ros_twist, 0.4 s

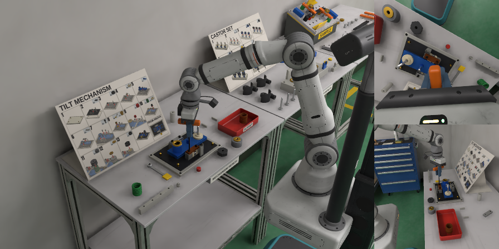R 484 230 141, 1 0 -100, -46 89 0, 17. Camera -320 1263 1081, 51 -64 -57, -78 -62 0

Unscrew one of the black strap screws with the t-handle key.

twist: {linear: {x: -0.001, y: 0.006, z: 0.000}, angular: {x: 0.01, y: 0.00, z: -2.22}}
gripper: {position: 0.000}
